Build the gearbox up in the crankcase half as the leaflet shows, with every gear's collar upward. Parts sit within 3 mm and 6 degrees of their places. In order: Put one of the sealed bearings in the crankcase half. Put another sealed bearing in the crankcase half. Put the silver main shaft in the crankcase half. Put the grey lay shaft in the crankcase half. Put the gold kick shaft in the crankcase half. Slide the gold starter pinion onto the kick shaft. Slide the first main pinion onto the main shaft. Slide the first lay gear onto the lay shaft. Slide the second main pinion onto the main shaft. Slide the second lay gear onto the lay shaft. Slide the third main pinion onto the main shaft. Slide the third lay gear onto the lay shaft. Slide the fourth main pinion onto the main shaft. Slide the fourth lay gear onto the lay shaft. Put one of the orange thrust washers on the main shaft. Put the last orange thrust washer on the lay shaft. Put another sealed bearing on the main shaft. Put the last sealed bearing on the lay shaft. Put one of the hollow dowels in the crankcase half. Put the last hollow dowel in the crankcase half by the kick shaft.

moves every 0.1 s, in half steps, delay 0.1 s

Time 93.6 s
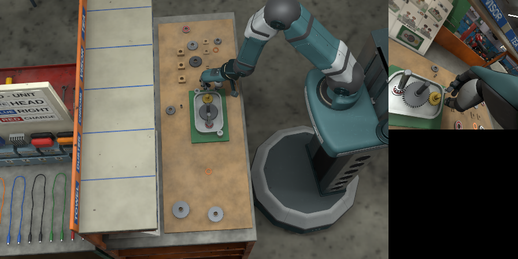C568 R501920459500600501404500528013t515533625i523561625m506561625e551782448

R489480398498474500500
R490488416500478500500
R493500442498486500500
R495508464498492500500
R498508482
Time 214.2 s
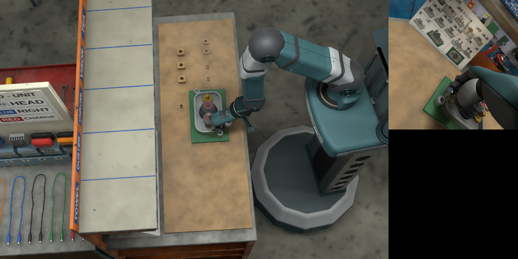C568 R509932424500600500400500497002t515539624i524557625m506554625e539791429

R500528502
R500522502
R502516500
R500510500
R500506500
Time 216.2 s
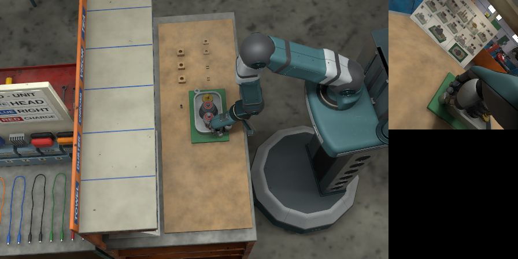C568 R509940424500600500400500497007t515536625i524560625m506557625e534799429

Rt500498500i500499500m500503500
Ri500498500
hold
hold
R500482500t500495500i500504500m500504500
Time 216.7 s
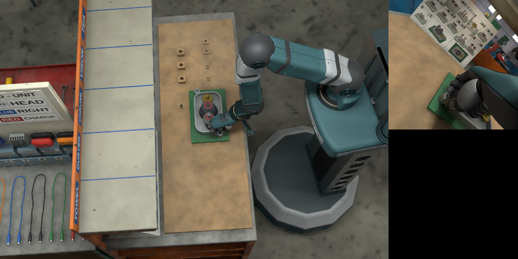C568 R509940424500600500400500497015t515532625i524562625m506562625e534799429

R500460500
R498430502i500504500
R496410504500502500500
R486406512500504500500
R475418523500506500500
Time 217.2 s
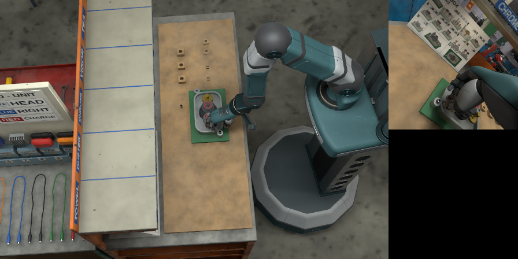C568 R509925425500600500400500498024t515527625i524566625m507566625e543787429

R451444537500510500500
R433472552500514498500
R422494562500516498500
R420506566500516500500
R422524566500514502500
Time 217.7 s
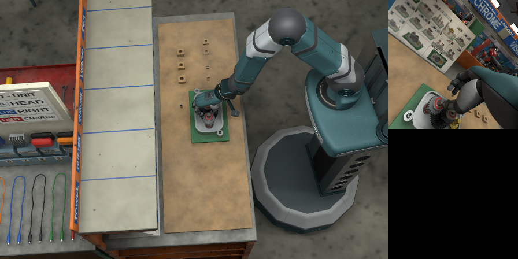C568 R494915436501600500400501509025t515527625i524566625m507566625e552778435

R428544562500512502500
R435564556502510500500
R441574552502508500500
R447580545500508502500
R451580541500506502500
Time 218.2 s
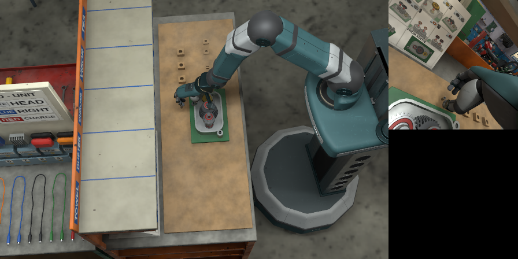C568 R477929451501600500402501518025t515527625i524566625m507566625e539792443

R465566531500504502500
R479548521
R490524510500502502500
hold
hold
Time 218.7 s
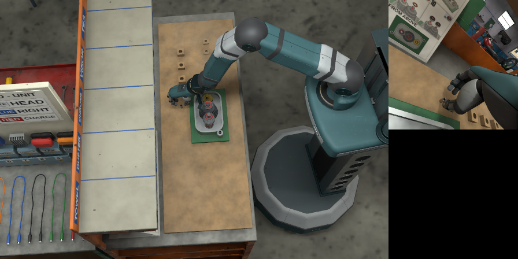C568 R470942457501600500402501521025t515527625i524566625m507566625e531807447

hold
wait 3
R500516502
R502532502
R502538502
R500532500
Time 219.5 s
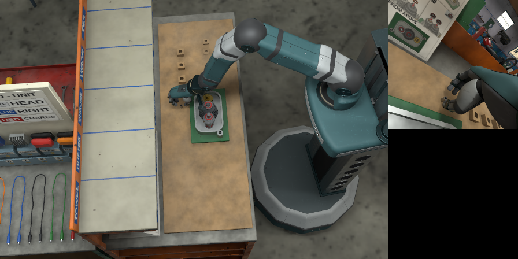C568 R470945457500600500402500521025t515527625i524566625m507566625e530810448

R500522500
R500514500
hold
hold
hold
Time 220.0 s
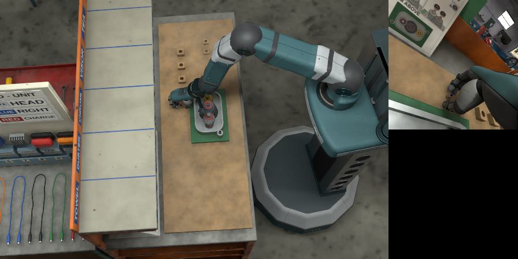C568 R470950457500600500402500521025t515527625i524566625m507566625e528814448

Rt500507500i500495500m500495500
hold
Rt500507500i500495500m500495500
Rt500506500i500495500m500494500
Rt500505500i500495500m500495500
Rt500505500i500495500m500494500
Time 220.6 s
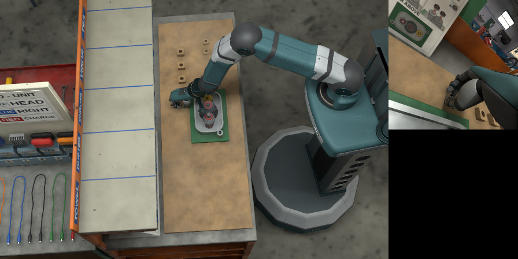C568 R470950457500600500402500521011t515534625i524561625m507560626e528814448

Rt500505500i500495500m500494500
Ri500495500m500494500
Ri500497500m500498499
Rt500507498i499498499m500498498
R500496500t500509497m499498498
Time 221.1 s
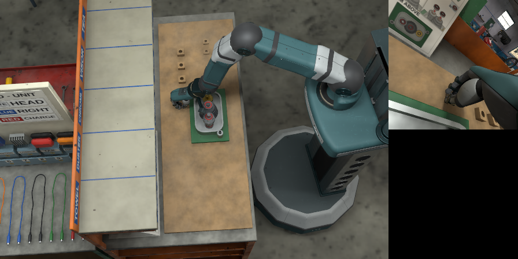C568 R470950457500600500402500521002t516538626i525555626m507554627e528814448

R500490500m499497498
R502478502
R504460502t500505498i499496498m500496498
R516444514500504500500
R539438533500508500500i499497499
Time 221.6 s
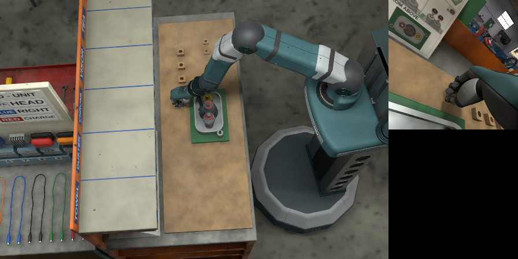C568 R470945457500600500402500522000t516540625i524556626m506555626e530810448

R559442549500512500500
R568452558500516500500
R557470551500514498500
R539490533500510498500
R520500517
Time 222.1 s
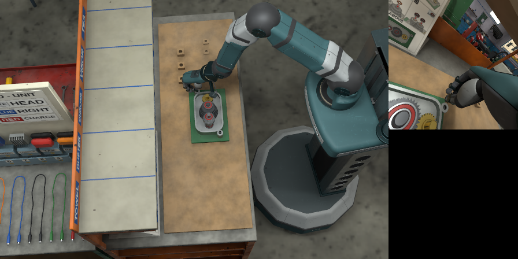C568 R484932468500600500405500532000t516540624i524556626m506555625e539796453

R508502510
hold
hold
hold
hold
hold
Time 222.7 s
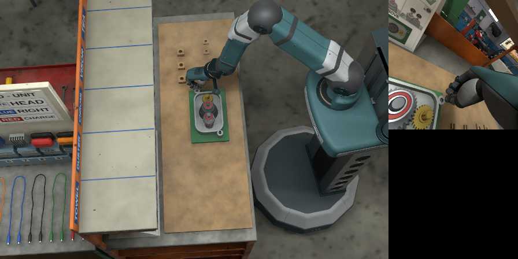C568 R486932470500600500406500534000t516540624i524556626m506555625e540796455

hold
R502512500
R504524500
R502528500
R500524500
R500516500
R500510500
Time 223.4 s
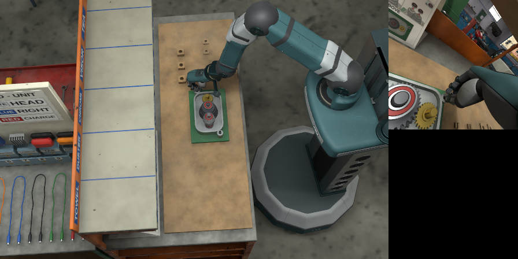C568 R487937470500600500406500534000t516540624i524556626m506555625e538800456

R500506500
R500506500
R502506500
R502506500
hold
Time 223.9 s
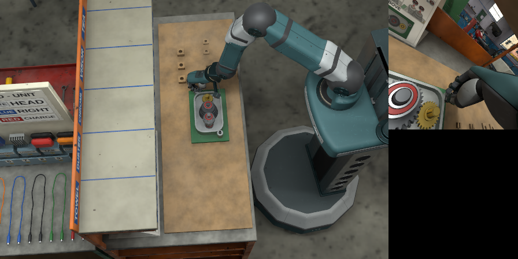C568 R487939470500600500406500534000t516540624i524556626m506555625e537801456

hold
hold
R500502500
Rt499505498i500498499m500498499
R500502500t500502500i500499500m500499500
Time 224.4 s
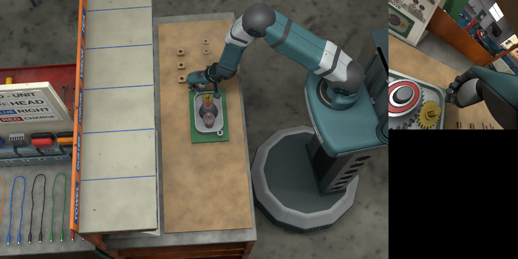C568 R487940470500600500406500534000t516540624i524556626m506555625e536802456

Rt500499500i500501500m500501500
Rt500497500i500503500m500503500
Rt500495500i500505500m500505500
Rt499492500i500507500m500507500
Rt499492500
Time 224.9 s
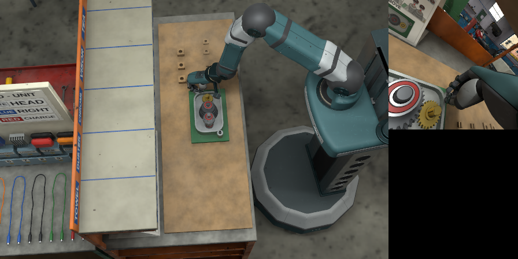C568 R487940470500600500406500534008t516537624i524559626m506559626e536802456

Rt499493500i499501500m500502500
hold
Rt500501500
hold
hold
R500482500t500502500
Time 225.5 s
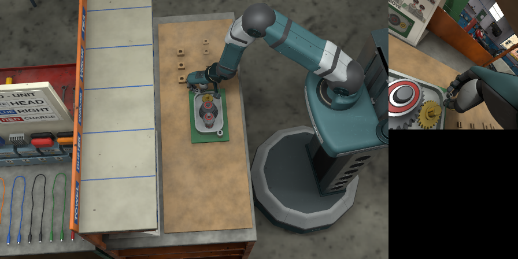C568 R487940470500600500406500534016t515531625i523562626m506562626e536802456

R502460502
R520438505500504500500
R544428511500506500500
R572436518500510500500
R595450524500514500500t500494500i500505500m500505500
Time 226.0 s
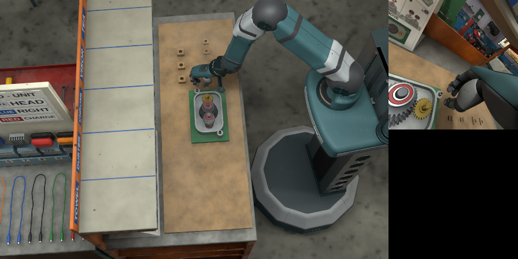C568 R493927471500600500407500536015t515532625i523562626m506562626e543792455

R603458525500516500500t500482500i500517500m500517500
R599462523500516498500t500478500i500520500m500520500
R581470520500514498500i500517500m500517500
R556480515500510498500
R530490511500506498500
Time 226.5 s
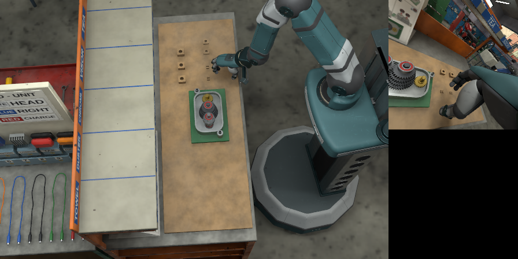C568 R516917476499600500412499548056t515511625i523582626m506582626e558779457

hold
hold
hold
hold
hold
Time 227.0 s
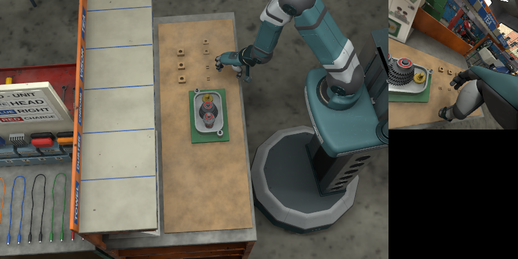C568 R518917477500600500413500549060t515509625i523584626m506584626e560777457

hold
hold
hold
hold
hold
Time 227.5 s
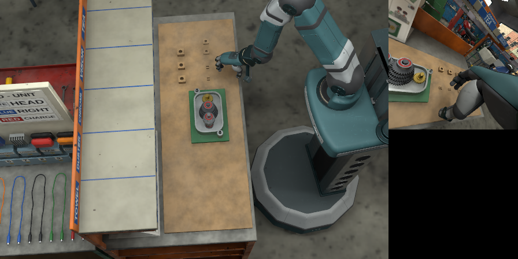C568 R518917477500600500413500549060t515509625i523584626m506584626e560777457

done
